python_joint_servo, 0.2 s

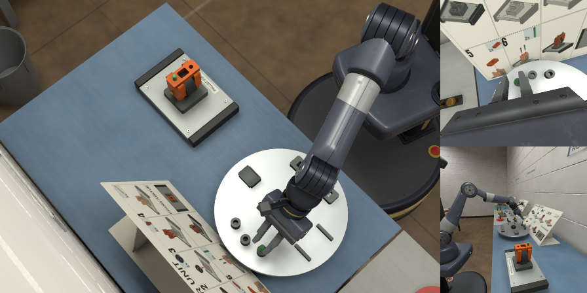R joints -36 40 60 -17 46 28, 626 349 84, 58 16 -80, 27 -96 0, 24. Torso joints 391. Base. Camera 842 655 1482, -15 -37 -92, -90 44 -2
arm.servo_j([-0.622, 0.690, 1.042, -0.296, 0.811, 0.490])
arm.gripper.move(0.024)
torso.move(0.391)
base.move(0.000, 0.000, 0.000)

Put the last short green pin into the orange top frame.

arm.servo_j([-0.622, 0.693, 1.052, -0.299, 0.798, 0.494])
